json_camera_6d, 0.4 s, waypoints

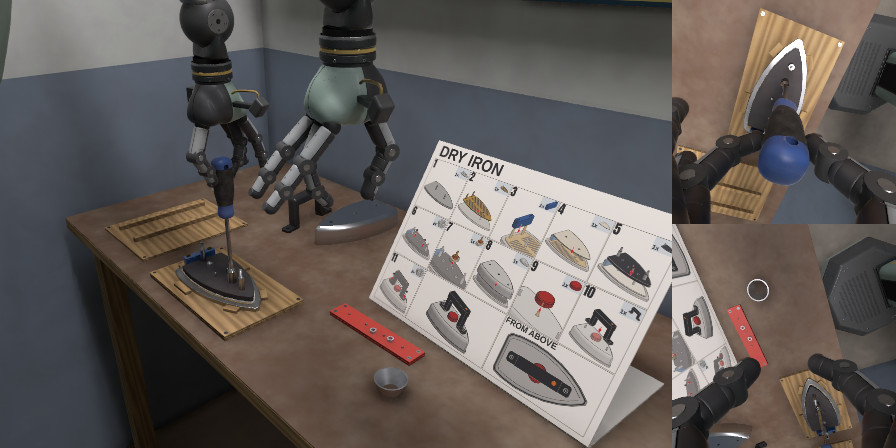R 13 -39 657, 1 90 43, -90 19 -39, 36, tips 0 -28 145, 23 102 130, 0 26 146, -23 102 129. L -184 -83 909, 0 90 43, -55 36 -75, 27, tips 0 23 144, 23 -78 145, 0 -22 146, -23 -78 145. Base. Camera 550, -1 -90 -43
{"right": {"position": [0.013, -0.039, 0.657], "rotation": [0.436, 0.384, -0.814, -0.900, 0.194, -0.390], "gripper": 0.036, "thumb": [0.000, -0.028, 0.145], "index": [0.023, 0.102, 0.130], "middle": [0.000, 0.026, 0.146], "ring": [-0.023, 0.102, 0.129]}, "left": {"position": [-0.184, -0.083, 0.909], "rotation": [0.835, 0.234, -0.498, -0.550, 0.361, -0.753], "gripper": 0.027, "thumb": [0.000, 0.023, 0.144], "index": [0.023, -0.078, 0.145], "middle": [0.000, -0.022, 0.146], "ring": [-0.023, -0.078, 0.145]}, "base": [0.000, 0.000, 0.000]}

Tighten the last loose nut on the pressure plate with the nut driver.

{"right": {"position": [0.013, -0.039, 0.657], "rotation": [0.436, 0.383, -0.814, -0.900, 0.194, -0.390], "gripper": 0.036, "thumb": [0.000, -0.028, 0.145], "index": [0.023, 0.102, 0.129], "middle": [0.000, 0.026, 0.146], "ring": [-0.023, 0.103, 0.129]}, "left": {"position": [-0.184, -0.083, 0.909], "rotation": [0.836, 0.233, -0.497, -0.549, 0.360, -0.754], "gripper": 0.037, "thumb": [0.000, 0.029, 0.145], "index": [0.023, -0.082, 0.143], "middle": [0.000, -0.028, 0.147], "ring": [-0.023, -0.082, 0.143]}, "base": [0.000, 0.000, 0.000]}
